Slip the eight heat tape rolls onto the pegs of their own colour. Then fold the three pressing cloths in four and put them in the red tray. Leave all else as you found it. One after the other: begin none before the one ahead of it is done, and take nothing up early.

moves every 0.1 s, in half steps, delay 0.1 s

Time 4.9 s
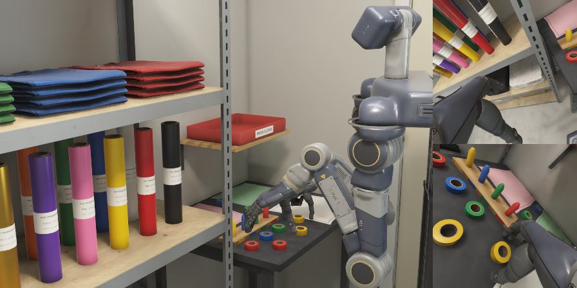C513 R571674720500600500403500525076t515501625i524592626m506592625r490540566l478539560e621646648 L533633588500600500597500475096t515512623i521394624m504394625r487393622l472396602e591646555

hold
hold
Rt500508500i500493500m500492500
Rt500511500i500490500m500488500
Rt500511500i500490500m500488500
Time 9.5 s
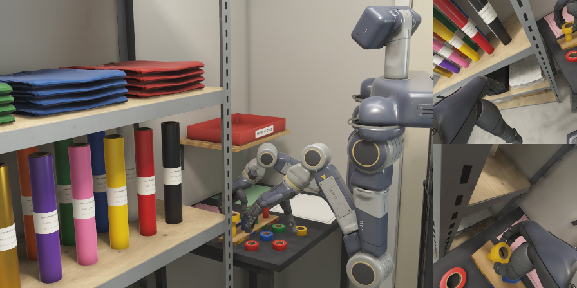C513 R509657676500600500403500526039t515518624i524571625m506572626r490543556l478542551e602644669 L533633588500600500597500475096t515512623i521394624m504394625r487393622l472396602e591646555

R502538500
R502538500
R502532500
R502528500
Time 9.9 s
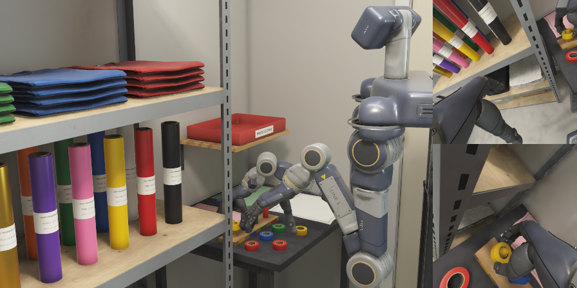C513 R509665676500600500403500525038t515518625i524571625m506572626r490543556l478542551e606645667 L533633588500600500597500475096t515512623i521394624m504394625r487393622l472396602e591646555

R502522500
R502516500
R502508498
hold
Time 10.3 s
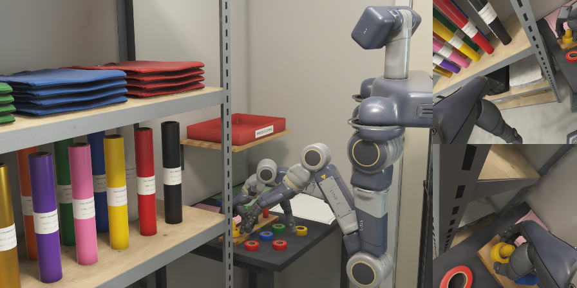C513 R509670676500600500403500525038t515518625i524571625m506572626r490543556l478542551e607645666 L533633588500600500597500475096t515512623i521394624m504394625r487393622l472396602e591646555

hold
Rt501514498i499494499m500492498
Rt500505499i500498499m500497499
Rt500499500i500501500m500501500
Rt500498500i500502500m500502500
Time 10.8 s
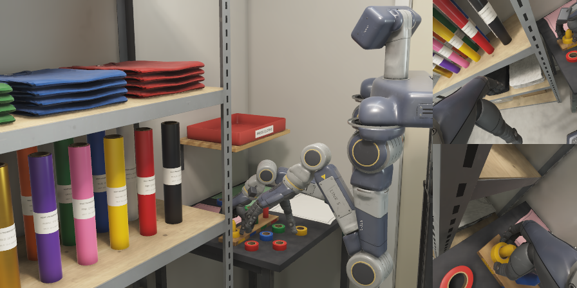C513 R509670676500600500403500526041t515517624i524572625m506573626r490543556l478542551e607645666 L533633588500600500597500475096t515512623i521394624m504394625r487393622l472396602e591646555

Rt500497500i500503500m500503500
R502498500t500496500i500504500m500504500
Rt500490500i500513500m500512500r500498504l501498503
Rt500489500i500515500m500514500r500499503l500499503
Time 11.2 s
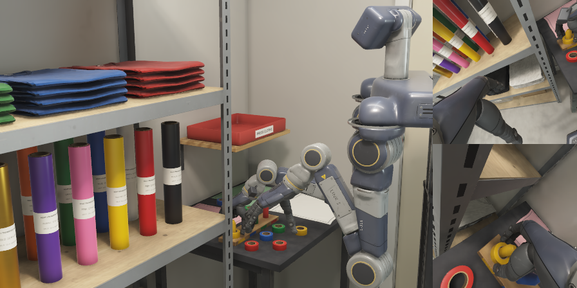C513 R509670676500600500403500525053t515511625i524579626m506580626r490543557l478541552e607645666 L533633588500600500597500475096t515512623i521394624m504394625r487393622l472396602e591646555

Rt500493500i500511500r500498506l501498505
Rr500499504l500499503
Rr500500504
Rr500500502l500500502
